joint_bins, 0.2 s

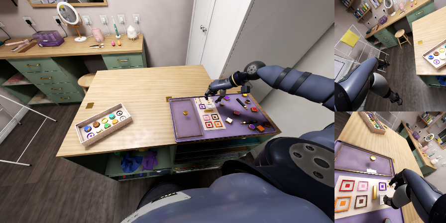R joints 76 94 -85 107 112 -50 -42, 437 -421 87, 1 1 -100, 72 70 1, 22, tips 15 21 124, 15 72 125, 6 43 74, -10 40 66, -22 39 60. L joints 86 96 -48 126 86 -94 44, 381 421 309, 0 0 -100, -97 -26 0, 96, tips 15 12 123, 21 -106 124, 4 -106 125, -13 -107 122, -28 -104 102. Torso joints 690. Camera 120 -28 535, 58 -23 -78, -37 -93 0

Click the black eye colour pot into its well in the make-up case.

125 135 129 101 150 114 93 58 128 128 128 128 128 128 128 128 128 128 128 128 128 128 128 128 128 128 128 128 128 128 255 128 128 128 128 128 128 128 128 128 128 128 128 128 128 128 128
